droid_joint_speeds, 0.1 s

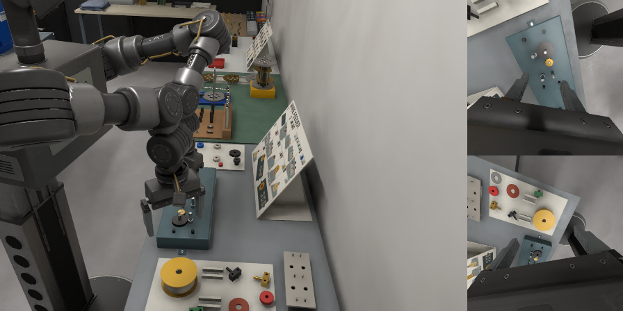R joints 121 22 -118 111 -65 21 -138, 490 -172 1122, 0 0 -100, -71 -71 0, 110. L joints 111 8 -120 122 -56 5 91, 410 87 1021, 0 0 -100, -95 32 0, 63. Torso joints 822. Camera 752 -735 1705, -19 82 -54, 97 25 4

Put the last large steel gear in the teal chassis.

[-0.03, 0.03, -0.01, 0.04, 0.02, -0.05, 0.01, 0.00, 0.04, 0.52, -0.24, 0.22, 0.03, -0.17, 0.20, 0.42, 0.019]
